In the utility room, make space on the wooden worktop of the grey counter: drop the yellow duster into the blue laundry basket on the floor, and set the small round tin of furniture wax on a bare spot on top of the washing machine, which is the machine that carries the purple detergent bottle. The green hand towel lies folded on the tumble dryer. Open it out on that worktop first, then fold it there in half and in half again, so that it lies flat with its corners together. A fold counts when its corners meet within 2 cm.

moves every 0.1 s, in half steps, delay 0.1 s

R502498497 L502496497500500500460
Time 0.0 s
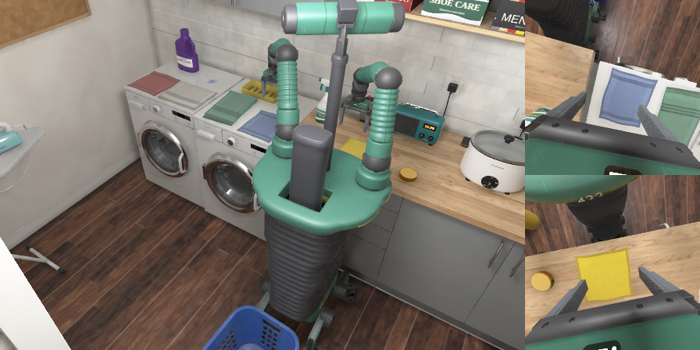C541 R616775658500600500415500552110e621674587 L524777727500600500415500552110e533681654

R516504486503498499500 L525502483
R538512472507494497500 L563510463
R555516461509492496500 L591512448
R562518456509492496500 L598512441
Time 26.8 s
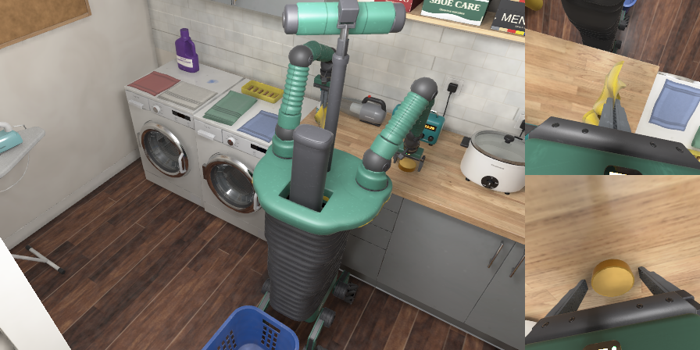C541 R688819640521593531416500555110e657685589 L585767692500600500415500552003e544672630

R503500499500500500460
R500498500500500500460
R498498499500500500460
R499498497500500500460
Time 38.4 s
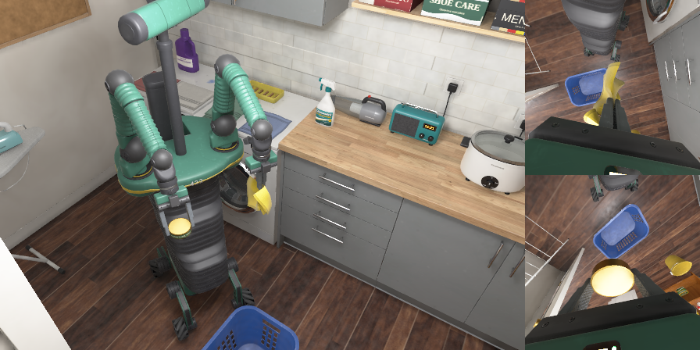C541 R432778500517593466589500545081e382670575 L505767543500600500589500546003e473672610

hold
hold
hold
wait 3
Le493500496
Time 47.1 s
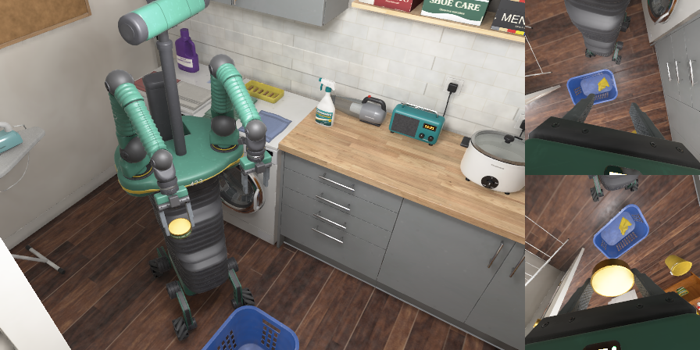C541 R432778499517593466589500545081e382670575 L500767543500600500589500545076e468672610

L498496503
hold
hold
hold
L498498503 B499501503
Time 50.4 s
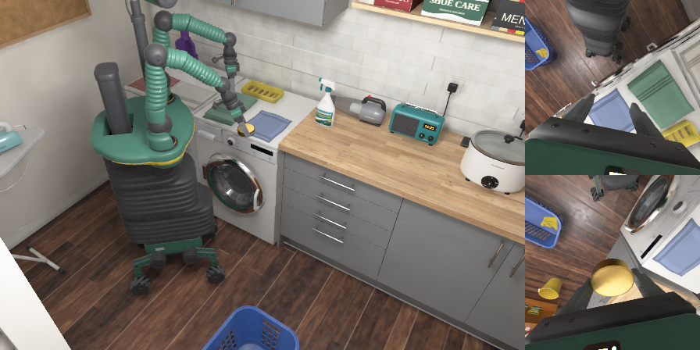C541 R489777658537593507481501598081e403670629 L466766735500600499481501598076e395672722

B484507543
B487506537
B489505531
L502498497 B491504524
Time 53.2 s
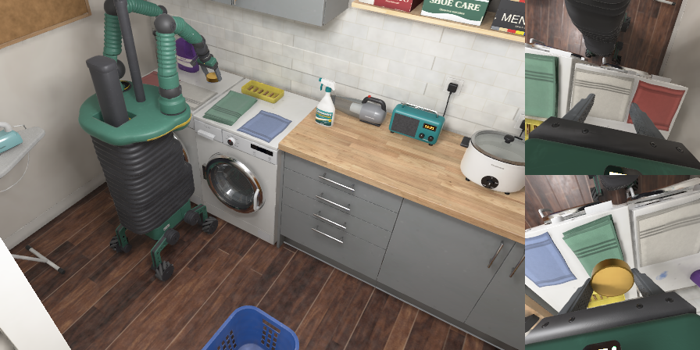C541 R440778788521593531417500556081e399670708 L370766826500600500417500556076e326672766

hold
hold
hold
hold
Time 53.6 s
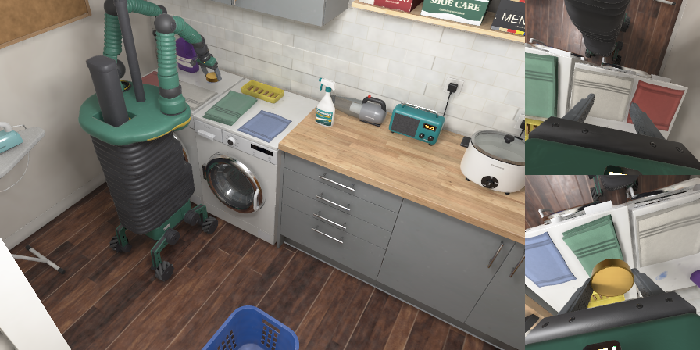C541 R440778789521593531417500556081e399670708 L369767827500600500417500556076e326672766

R498520537
R498544576
R497554597
R496554598
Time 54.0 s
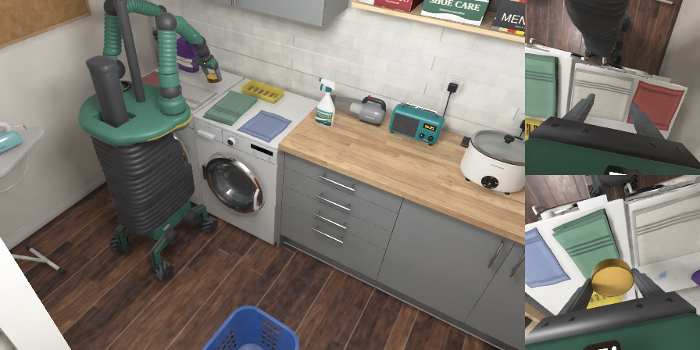C541 R440784799521593530417501556081e398672719 L369766826500600500417500556076e326672766

R495552596
R493552592e513550593
R494552590
R497552592
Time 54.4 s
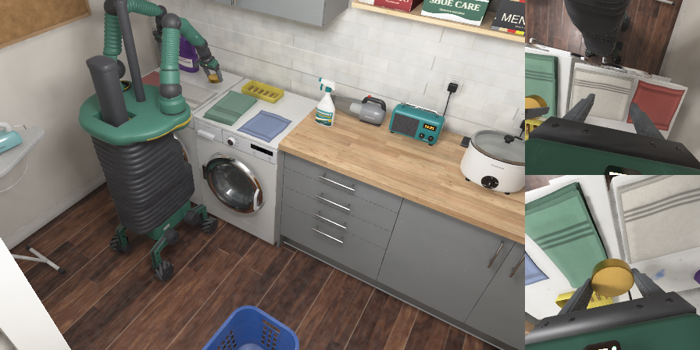C541 R439796819521593530417501556081e399681741 L369767827500600500417500556076e326672766

R498552595
R495554596e517574574
R496552594e519580568
R497552592e514588565
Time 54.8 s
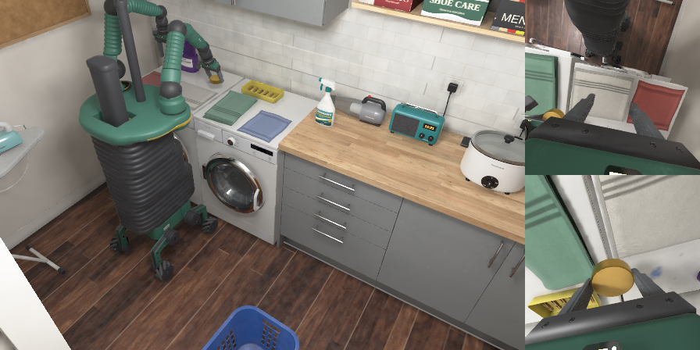C541 R439808840521593530417501556081e402696758 L369767827500600500417500556076e326672766

R494552593e509596562
R496552589e510604556
R499552574e510602544
R499554556503498502500
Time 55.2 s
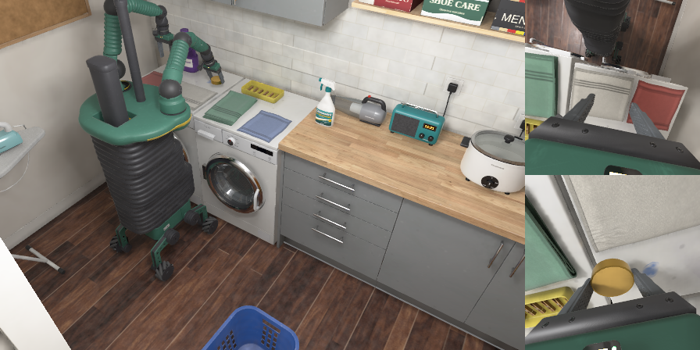C541 R438820859521593530417501556081e404716771 L369767827500600500417500556076e326672766

R498552529
R499548509503500499500
R500534500
R499522497
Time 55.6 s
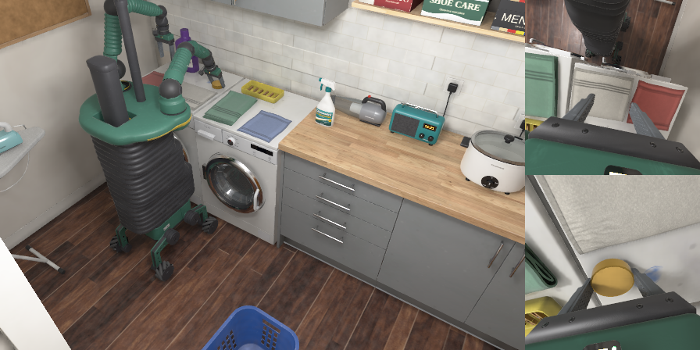C541 R438832865521593531417500556081e406731776 L369767827500600500417500556076e326672766

R499508497
hold
R499498497
hold
R499498497500500500523
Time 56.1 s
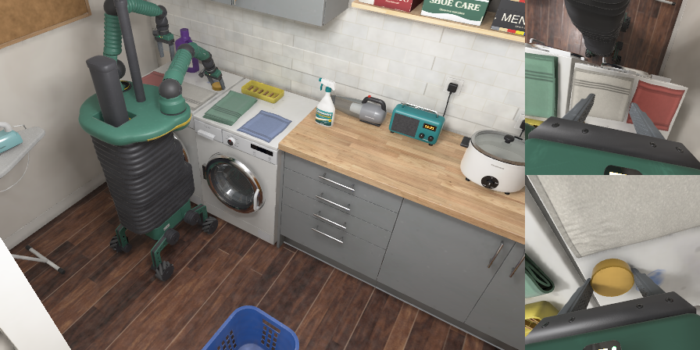C541 R438834865521593531417500555081e406734777 L369767827500600500417500556076e326672766

hold
hold
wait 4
R499494497
R499488494
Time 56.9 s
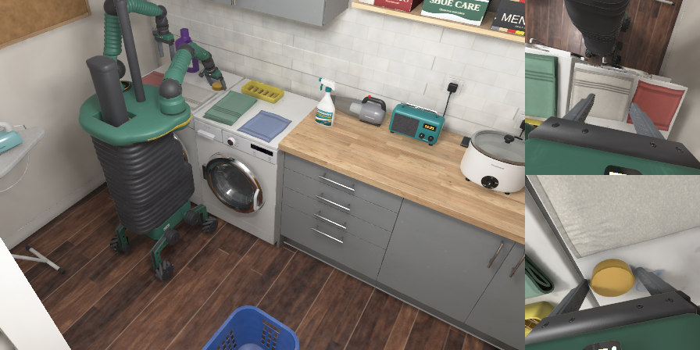C541 R438834865521593531417500555104e406734777 L369767827500600500417500556076e326672766

R493456481
R485424463500500500472
R485422437496500502500e499400467
R492442415491500506500e511408460
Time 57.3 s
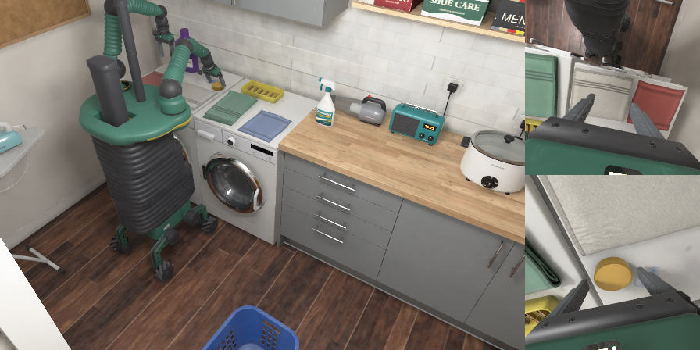C541 R436827862521593531417500555098e404724774 L369767827500600500417500556076e326672766

R501464400488500509500
R505478390488500509500
R505484385485500509500
R503482384485500509500
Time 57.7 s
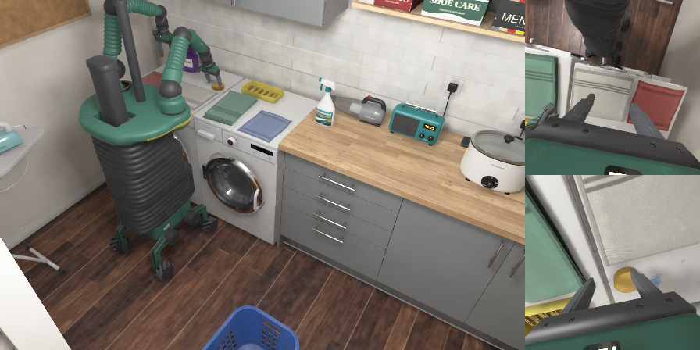C541 R435818842516595526417500555076e406705765 L369767827500600500417500556076e326672766

R504482383485500509500
R504482383485500509500
R505482385485500509500
R505482385485502509500
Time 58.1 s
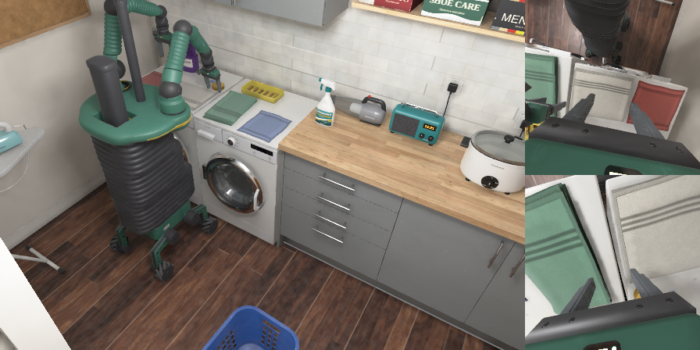C541 R436815818510598516416500555076e410693754 L369767827500600500417500556076e326672766

R503482384485502509500
R503482384485500509500
R503480384485500509500
R504482392485500509500
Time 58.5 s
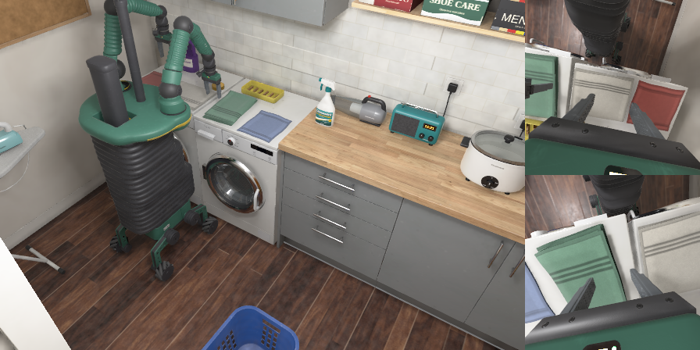C541 R437812795504600507417500555076e413685743 L369767827500600500417500556076e326672766

R501488430
hold
R499498494
hold
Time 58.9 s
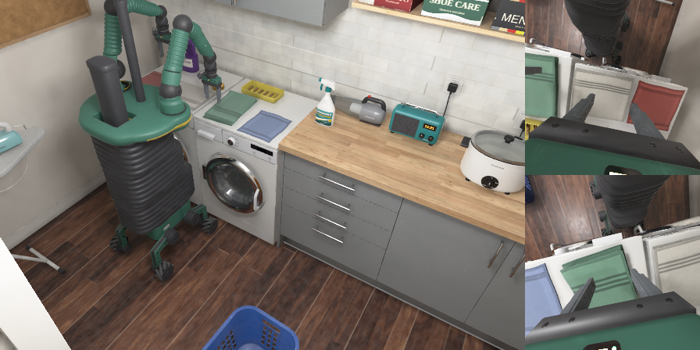C541 R437809780500600501417500555076e413681736 L369766826500600500417500556076e326672766

R499504497
R500540488
R500578481
R501584484
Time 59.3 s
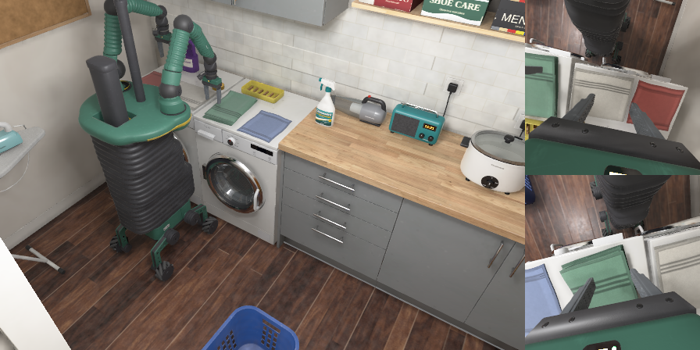C541 R438813779500600500417500555076e415682738 L369766827500600500417500556076e326672766

R500570488
R500554493
R498542496
R497522498
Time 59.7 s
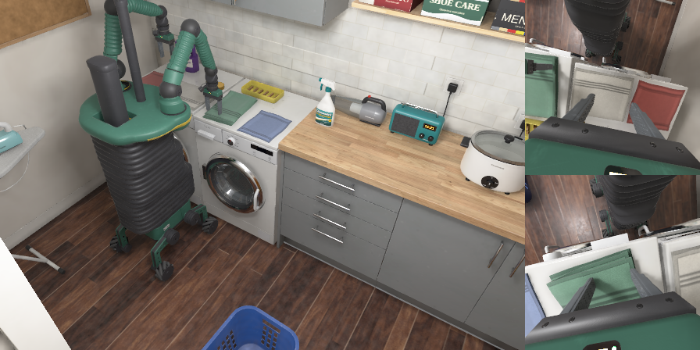C541 R438829777500600500417500555076e421691747 L369767827500600500417500556076e326672766

R498506499
R498502499500500500490
R498504499499500502490
R498504499499500502490
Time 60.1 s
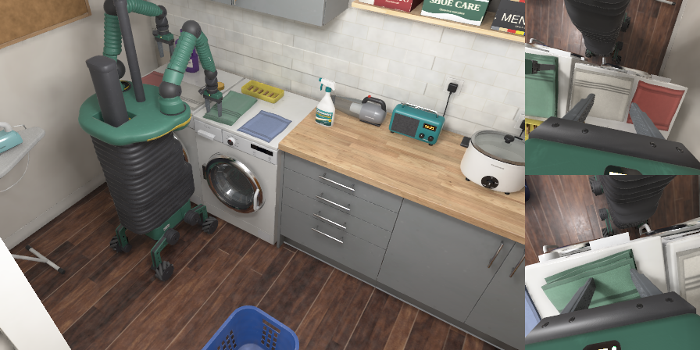C541 R438832777500600500417500555072e421692749 L369766827500600500417500556076e326672766

hold
hold
R498504499502500501497
hold
